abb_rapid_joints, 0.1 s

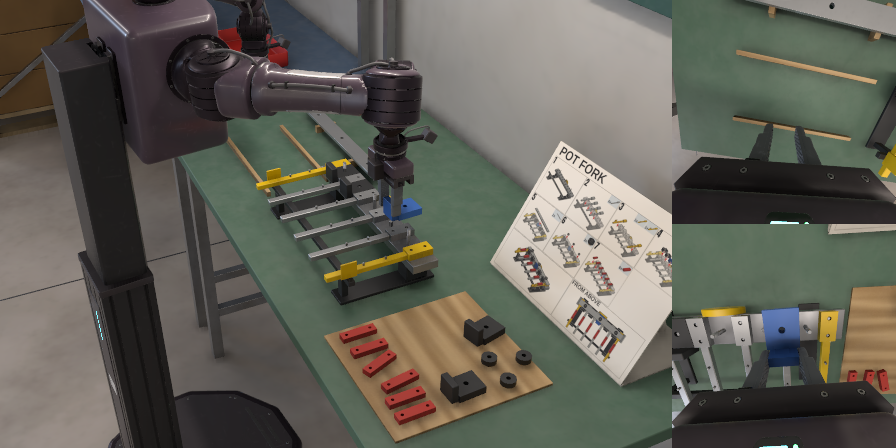R joints 96 51 -112 112 -73 -3 -27, 425 -218 145, 0 0 -100, -5 -100 0, 39. L joints 97 76 -111 109 -75 -3 -56, 404 372 149, 0 0 -100, 1 -100 0, 31. Torso joints 859. Base. Camera -395 -1476 1084, 40 73 -55, 87 -50 -3
T_ROB_R: MoveAbsJ [95.8,50.9,-111.9,111.5,-72.6,-3.0,-27.4], vmax, fine, tool0;
T_ROB_R: g_MoveTo 39.2;
T_ROB_L: MoveAbsJ [96.6,75.8,-111.3,109.3,-75.4,-3.4,-56.5], vmax, fine, tool0;
T_ROB_L: g_MoveTo 30.5;
Set_torso [859.3];
Set_base [0.0,0.0,0.0];

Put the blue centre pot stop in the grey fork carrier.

T_ROB_R: MoveAbsJ [93.8,42.3,-109.2,110.6,-73.4,-3.5,-18.4], vmax, fine, tool0;
T_ROB_R: g_MoveTo 0.0;
Set_base [0.0,-0.1,0.0];
